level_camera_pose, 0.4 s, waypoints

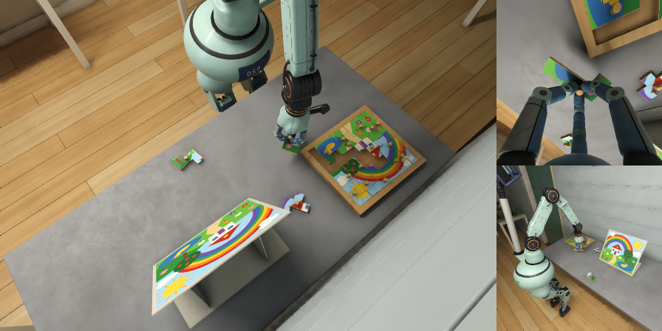R 114 847 490, -1 100 0, -26 0 -97, 7, tips 0 -11 146, 11 6 147, -10 6 147. Base. Camera 932, -2 91 42, 100 2 0
R528712373499600500474500403007t500500500i500500500m500500500 B500500500

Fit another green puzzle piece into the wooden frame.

R547712363500600500518500402000t500506497i493497496m507496496
